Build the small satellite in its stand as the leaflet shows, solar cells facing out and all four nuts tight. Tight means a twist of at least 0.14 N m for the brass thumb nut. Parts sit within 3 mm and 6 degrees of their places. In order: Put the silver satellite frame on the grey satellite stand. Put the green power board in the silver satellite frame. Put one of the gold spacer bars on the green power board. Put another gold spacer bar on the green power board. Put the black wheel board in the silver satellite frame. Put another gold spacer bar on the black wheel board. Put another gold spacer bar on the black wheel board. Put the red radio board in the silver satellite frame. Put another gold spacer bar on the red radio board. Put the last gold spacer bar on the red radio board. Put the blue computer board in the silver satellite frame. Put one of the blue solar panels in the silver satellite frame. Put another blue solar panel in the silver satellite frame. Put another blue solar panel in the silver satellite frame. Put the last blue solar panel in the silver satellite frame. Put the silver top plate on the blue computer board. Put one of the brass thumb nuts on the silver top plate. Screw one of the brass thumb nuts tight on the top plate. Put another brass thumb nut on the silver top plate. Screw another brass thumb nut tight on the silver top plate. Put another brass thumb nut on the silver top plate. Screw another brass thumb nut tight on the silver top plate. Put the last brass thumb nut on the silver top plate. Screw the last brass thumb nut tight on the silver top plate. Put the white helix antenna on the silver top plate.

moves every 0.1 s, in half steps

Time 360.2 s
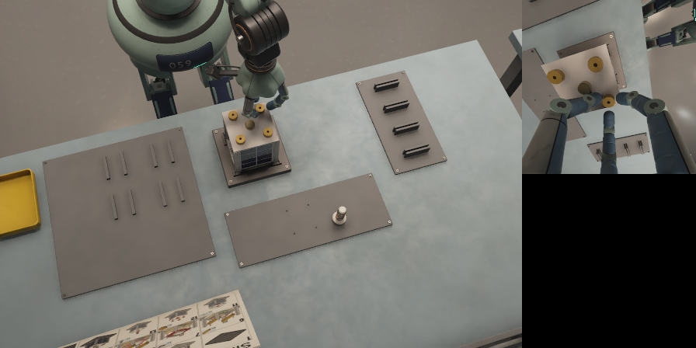C566 R500750401499600500541500591025t500479647i518510647m482510646e461630454

R500504498500388500500
R498508498500392500500
R498510500500414500500
R500508500500444500500
R500506500500472500500
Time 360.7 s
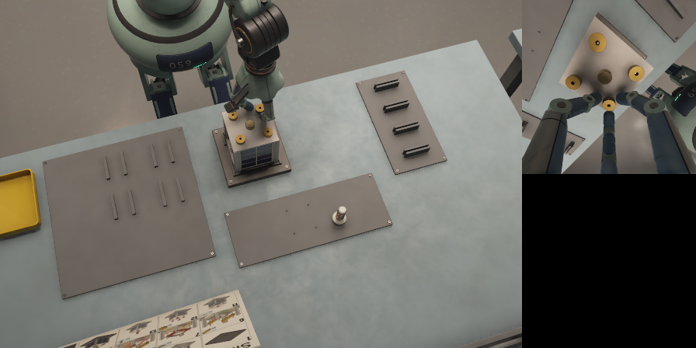C566 R500751401499600500458500591025t500479647i518510647m482510646e462630453

R500502500500492500500
hold
hold
Rt500505500i495497500m504498500
R500500500500504500500
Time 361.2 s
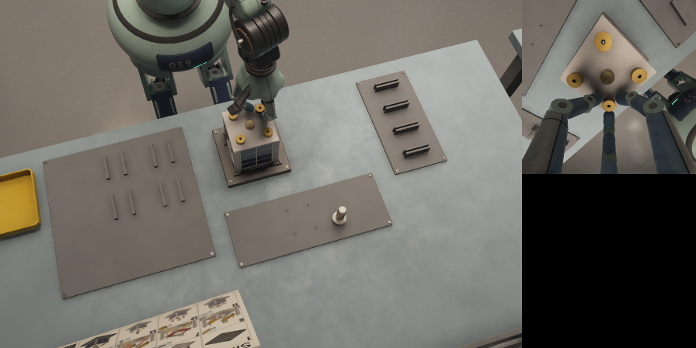C566 R500752401499600500455500589021t500482647i516509647m484510647e462630453

R500500500500508500500t500506500i495497500m504498500
R500500500500510500500t500502500i499499500
R500500500500518500500t500504498i495497497m505497498
R500500500500532500500t500507496i491495494m509494495
R500502500500564500500t500509495i488494493m510493493
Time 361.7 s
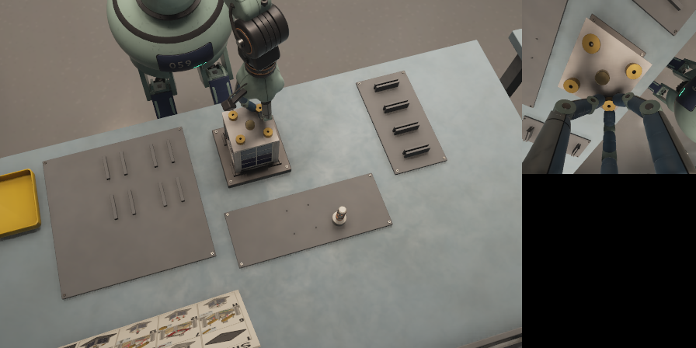C566 R500752401499600500476500597015t500485646i513507646m486509646e462630453

R500500500500594500500t500508496i489495494m509493494
R500500502500606500500
R500500502500608500500t500508496i487495494m510492494
R500498500500610500500t500510495i486495492m512491493
R500498500500608500500i485495492
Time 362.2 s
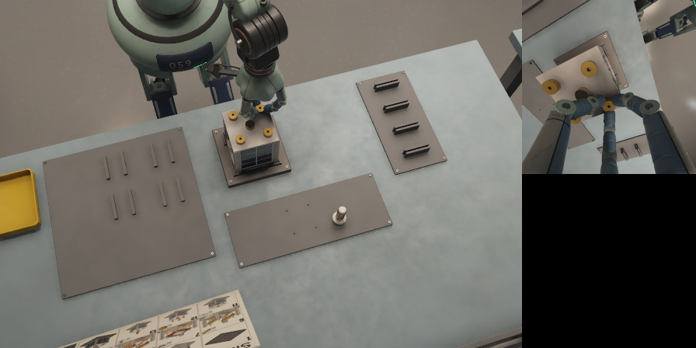C566 R500752401500600501570500572014t500485646i513506646m487509646e462630453

R502500500498608500500
R502500500498610502500
R502500500500608500500
R502500500500608500500
R500500498500610500500
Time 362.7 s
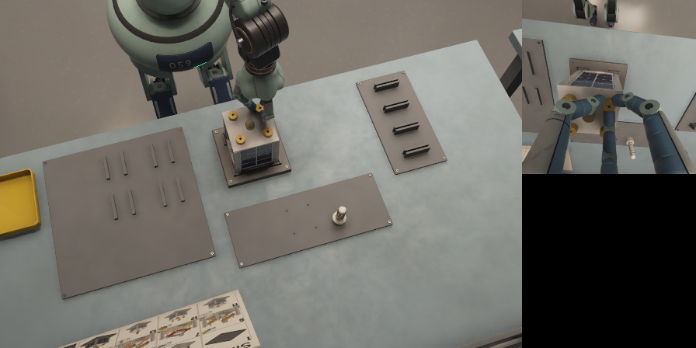C566 R500752401499600500597501476013t500485646i512506646m487509646e462630453

R500500498500608500500
R500498498500608500500i485496493m512490493
R498498498500610500500
R498498498500608500500
R498498498498608500500
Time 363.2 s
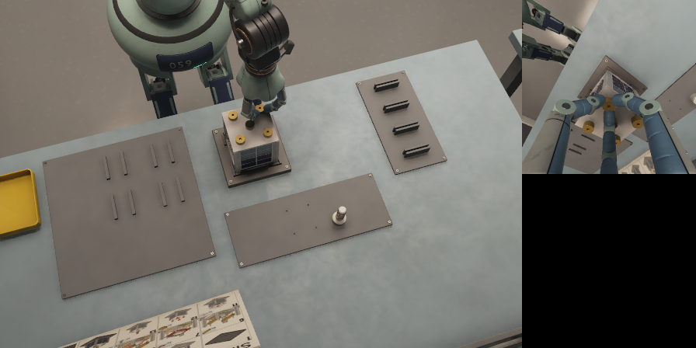C566 R500752401499600501529501404013t500485646i512506646m487508646e462630452

R498500498498608500500
R500500500500610500500
R498500500500610500500
R498500500500610500500
R498498502500608500500
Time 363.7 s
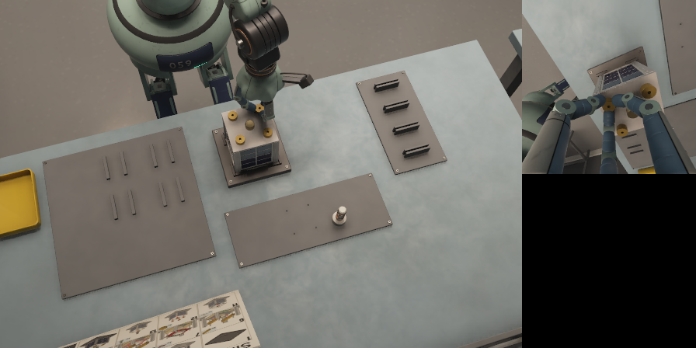C566 R500752401500600500433500426013t500485646i512507646m486508646e462630452

R498498502500608500500
R498500502500610502500
R500500502500610502500
R500498502500610500500
R500498502498606500500
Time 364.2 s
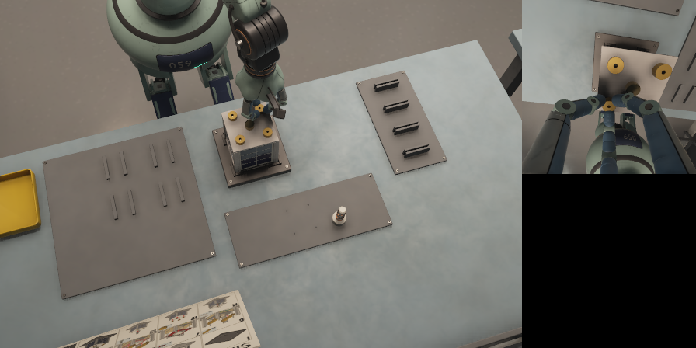C566 R500752401500600500402500521013t500486646i512507646m486508646e462630452

R500498502500604500500i485497492m513490492
R500498502500590500500
R500498502500554500500
hold
hold
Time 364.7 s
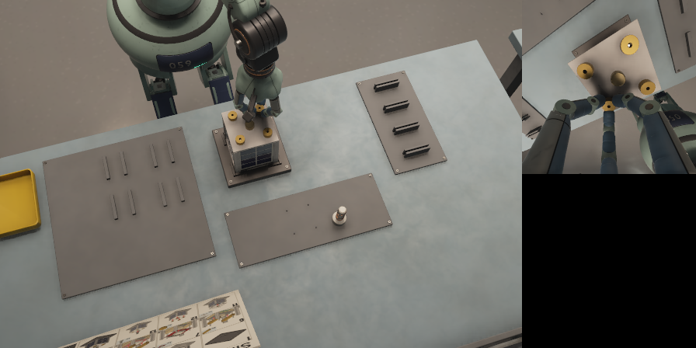C566 R499752401500600500427500568014t500486646i512507646m486508646e462630452

R502498502
Rt500507496i489497494m510492494
Rt500503499i496499498m503497498
R504498503500494500500t500499500i501500500m499501500
R502496502500482500500t500497500i502502500m497502500
R502492502500466500500t500497500i502502500
R500490502500432500500
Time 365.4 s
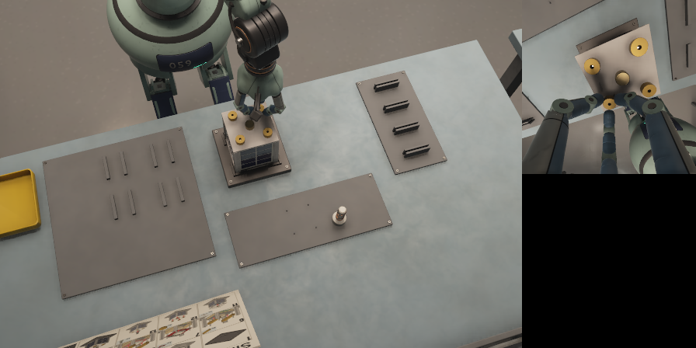C566 R500751401500600500415500552020t500482646i515509646m484510646e462630453

R500492500500400500500m499500500
R500494498500388500500t500499500i501501500
R500496500500388500500t500498500i502501500
R502498502500384500500m499501500
R502498502502384500500
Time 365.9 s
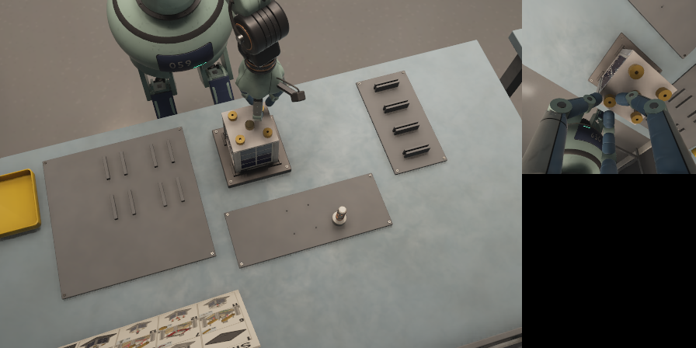C566 R500749401500600500413500450024t500480646i517510646m483510646e461629454

R500498500502384500500
R500500498500386500500
R500500500500384500500
R500500500502384500500
R500500500502384500500
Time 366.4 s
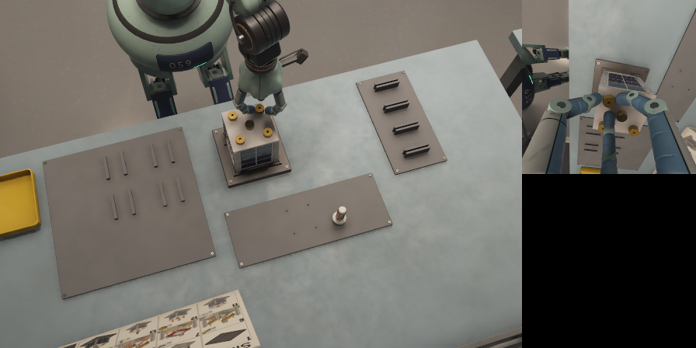C566 R500749401499600500504500400025t500480646i517510646m482511646e462630454

R500502500500384500500
R500500500500384498500
R500498500502384500500
R498500500500386500500
R500500500500386500500
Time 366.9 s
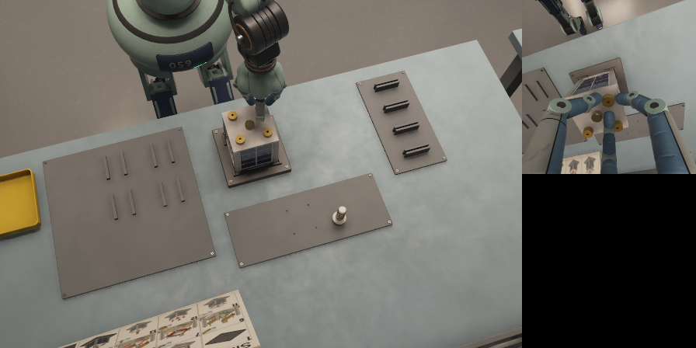C566 R500749401500600500591500458025t500480646i517510646m482511646e461629454

R500500500500386500500
R500500500502384500500
R500500500502384500500
R502502500500384500500
R502506500500384500500
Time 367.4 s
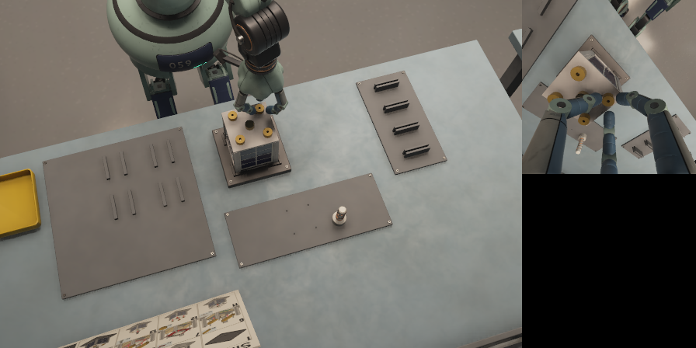C566 R500750401500600500578500562025t500480646i517510646m482511646e462630454

R500510502500392500500
R500510500500414500500
R500510500500442500500
R500506500500472500500
R500502500
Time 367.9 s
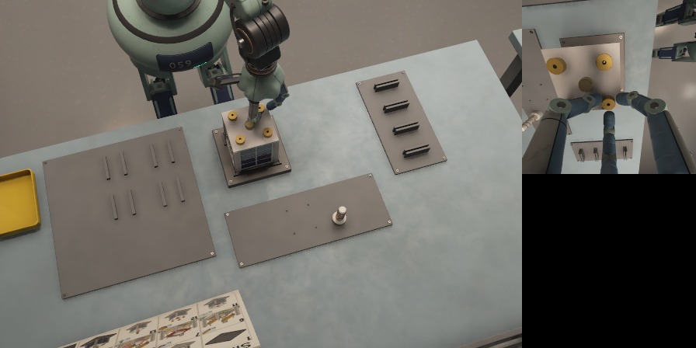C566 R500752401499600500531500595025t500480646i517510646m482511646e462630453

hold
hold
Rt500504500i496498500m507495500
R500500500500502500500
R500500500500506500500t500504500i496498500m503498500
R500500500500508500500t500499500i496498500m503498500
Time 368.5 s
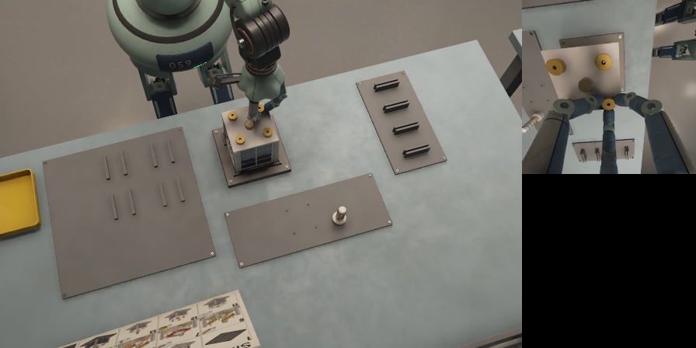C566 R500752401499600500534500594017t500483647i514509647m487507646e462630453

R500500500500514500500t500501500i499499500m501499500
R500500500500524500500t500509496i489493494m512493494
R500500500500546500500t500519491i479488486m522487485
R500500500500576500500t500523486i473485479m528484478
R500500500500596500500t500522487i474485480m526484479
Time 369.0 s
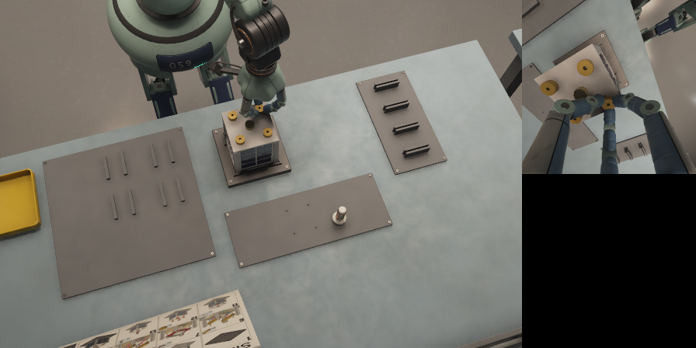C566 R500752401499600500573500569012t500484646i512507645m490507646e462630452

R500500500500602500500i475485481m525483480
R500498502500604500500
R500498502500604500500m524483481
R500498502500604500500
R500498502500606500500
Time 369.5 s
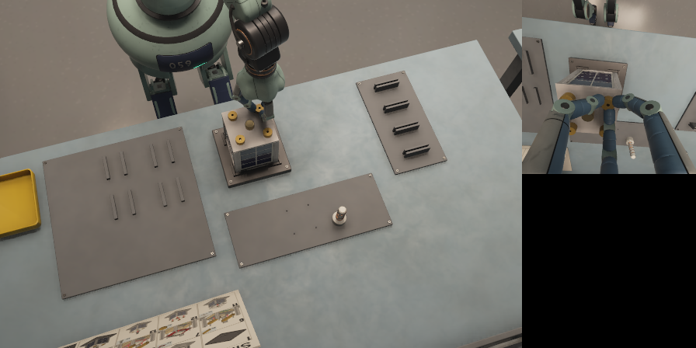C566 R500752401500600500597500477012t500484646i511508645m489507646e462630452

R500498502500604500500
R502498502500604500500
R502498502500602500500i477484483m525482480
R500498502500604500500
R500498502500602500500
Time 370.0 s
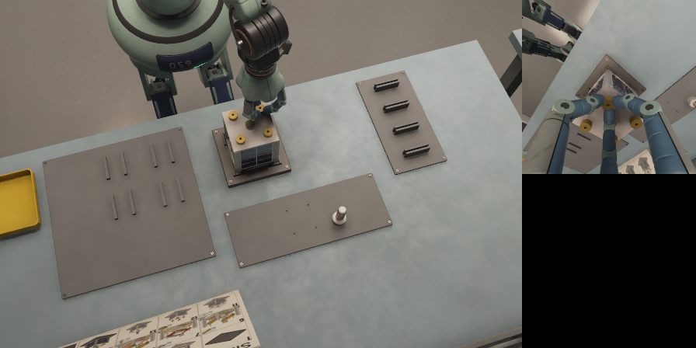C566 R500752401500600500534500406012t500484646i511508645m489507646e462630452

R502498502500584500500
R502498500500562500500
R502498500500552500500
R502498500500550500500
R502498500498550500500
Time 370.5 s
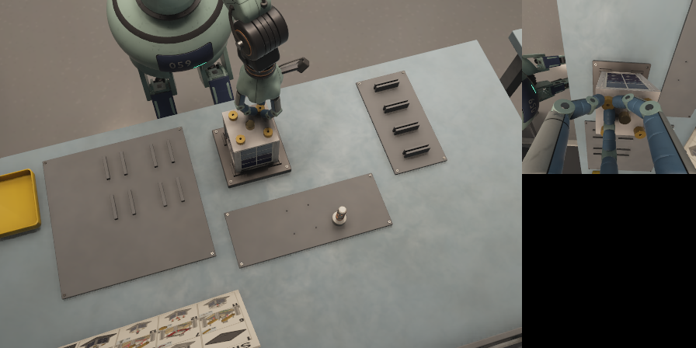C566 R500752401499600501477500403012t500484646i511508645m489507646e463630452

R502498500498550500500
R502498500500550500500
R502498498500550500500i478483482m524481479
R502498498500550500500
R502498498498550500500
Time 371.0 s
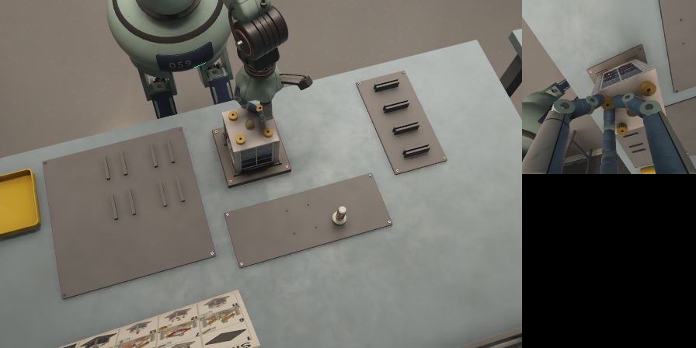C566 R499752401499600501434500424012t500484646i512507645m490507646e463630452

R502498498498550500500
R502498498500550500500
R500498498500550500500
R500498498498550500500i477485482m523480480
R502498498498538500500
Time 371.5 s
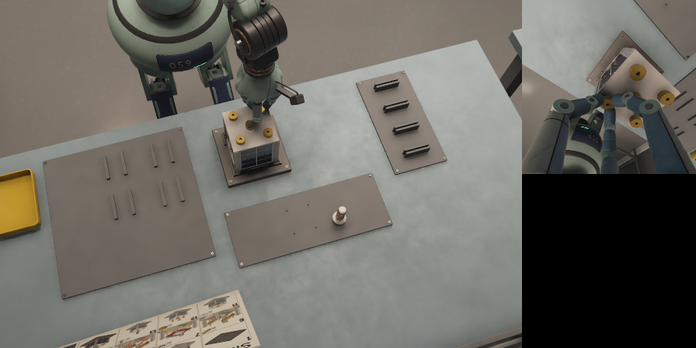C566 R499752401499600500408500462012t500483646i513506645m490507645e462630452

R502498498500524500500i476487483m521479481
R502498498500518500500
R503498496498518500500
R500500500500498500500
hold
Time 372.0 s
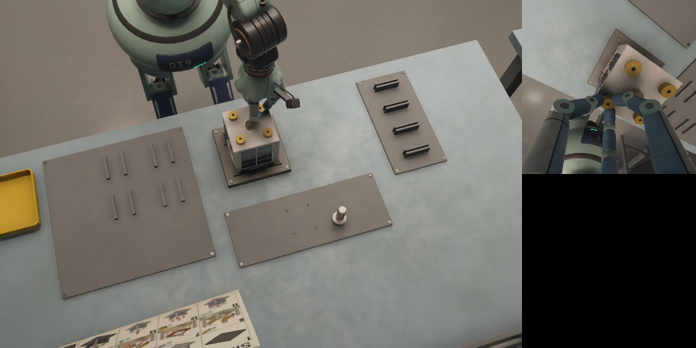C566 R499752401499600501405500470012t500483646i513505646m490506645e462630452

hold
hold
hold
R500500498500496500500t500520489i478490486m518482484
R500500500500492500500t500509496i490495495m508492495
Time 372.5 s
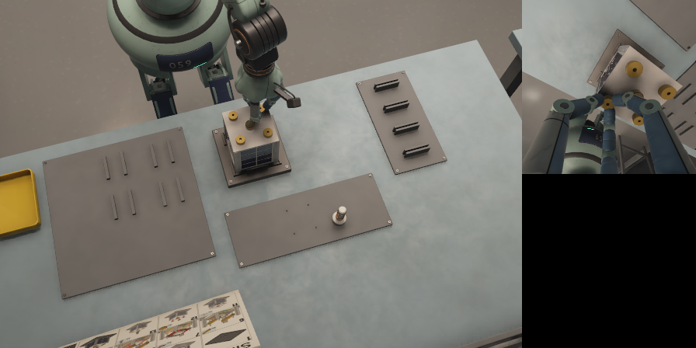C566 R499752401499600501406500467012t500483646i513506646m490507645e462630452

R500498500500486500500t500499500i501500500m499500500
R500498500500482500500t500497500i503501500m498501500
R500500500500488500500t500497500m497501500
hold
hold
Rt500501500
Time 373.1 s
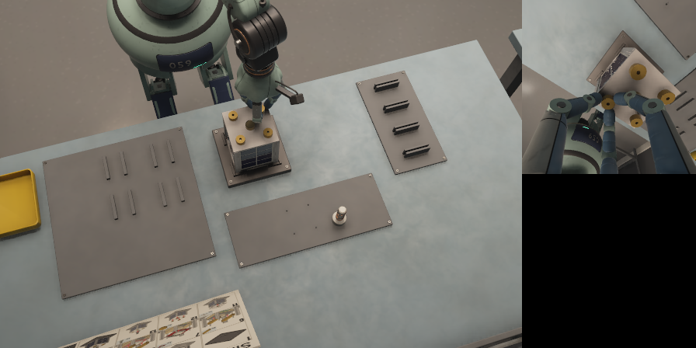C566 R499752401499600501409500458019t500480646i516507646m487508646e462630452

hold
Ri501501500m497502500
Rt500499500i502502500m496502500
Rt500499500
R502502500
Ri500501501
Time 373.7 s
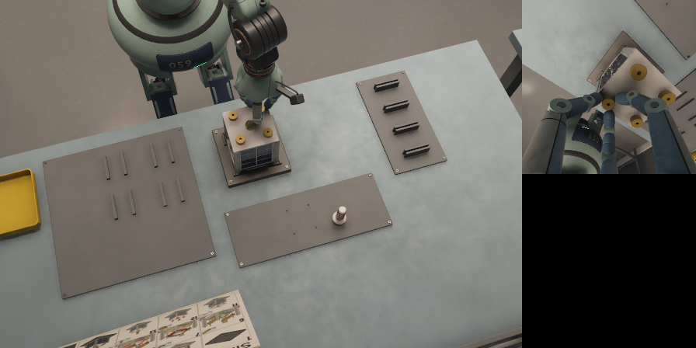C566 R499752401499600501409500458024t500480646i518509646m483510646e462630452

R500500500i500501501m499500501
hold
Rt500504500i496498500m503498500
R500498500i495498500m504497500
R500498498500502500500t500504500i495498500m504497500
R500500500t500499500i495498500m504498500
Rt500501499i498499499m501500499
